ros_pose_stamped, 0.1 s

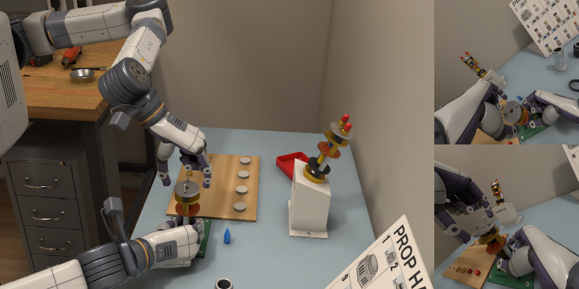R 539 -107 864, 5 93 -36, 99 -1 12, 7, tips 22 31 124, 17 63 125, 6 43 72, -10 40 64, -21 39 58. L 538 -100 963, 3 0 -100, -100 1 -3, 41, tips 15 -9 125, 15 -86 126, 6 -44 74, -10 -40 66, -22 -39 60. Base. Camera 677 -840 1475, -9 86 -50, 99 11 1
right_pose: {position: {x: 0.5390, y: -0.1066, z: 0.8641}, orientation: {x: -0.561, y: -0.603, z: -0.436, w: 0.363}}
right_gripper: {position: 0.0073}
right_thumb: {thumb_x: 0.0221, thumb_y: 0.0309, thumb_z: 0.1237}
right_index: {index_x: 0.0169, index_y: 0.0630, index_z: 0.1250}
right_middle: {middle_x: 0.0058, middle_y: 0.0434, middle_z: 0.0721}
right_ring: {ring_x: -0.0101, ring_y: 0.0400, ring_z: 0.0645}
right_little: {little_x: -0.0211, little_y: 0.0389, little_z: 0.0582}
left_pose: {position: {x: 0.5383, y: -0.0996, z: 0.9628}, orientation: {x: -0.704, y: 0.710, z: -0.009, w: 0.009}}
left_gripper: {position: 0.0409}
left_thumb: {thumb_x: 0.0151, thumb_y: -0.0086, thumb_z: 0.1246}
left_index: {index_x: 0.0152, index_y: -0.0855, index_z: 0.1257}
left_middle: {middle_x: 0.0063, middle_y: -0.0436, middle_z: 0.0744}
left_ring: {ring_x: -0.0100, ring_y: -0.0400, ring_z: 0.0664}
left_little: {little_x: -0.0217, little_y: -0.0388, little_z: 0.0598}
base: {forward: 0.0000, left: 0.0000, turn_left: 0.000}

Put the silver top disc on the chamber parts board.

right_pose: {position: {x: 0.5385, y: -0.1064, z: 0.8509}, orientation: {x: -0.566, y: -0.604, z: -0.426, w: 0.364}}
right_gripper: {position: 0.0083}
right_thumb: {thumb_x: 0.0148, thumb_y: 0.0296, thumb_z: 0.1239}
right_index: {index_x: 0.0150, index_y: 0.0634, index_z: 0.1251}
right_middle: {middle_x: 0.0062, middle_y: 0.0434, middle_z: 0.0719}
right_ring: {ring_x: -0.0103, ring_y: 0.0402, ring_z: 0.0643}
right_little: {little_x: -0.0210, little_y: 0.0393, little_z: 0.0576}
left_pose: {position: {x: 0.5401, y: -0.1002, z: 0.9539}, orientation: {x: -0.707, y: 0.707, z: -0.006, w: 0.008}}
left_gripper: {position: 0.0411}
left_thumb: {thumb_x: 0.0152, thumb_y: -0.0085, thumb_z: 0.1245}
left_index: {index_x: 0.0152, index_y: -0.0857, index_z: 0.1257}
left_middle: {middle_x: 0.0064, middle_y: -0.0436, middle_z: 0.0748}
left_ring: {ring_x: -0.0100, ring_y: -0.0400, ring_z: 0.0665}
left_little: {little_x: -0.0212, little_y: -0.0388, little_z: 0.0595}
base: {forward: -0.0001, left: 0.0000, turn_left: 0.000}
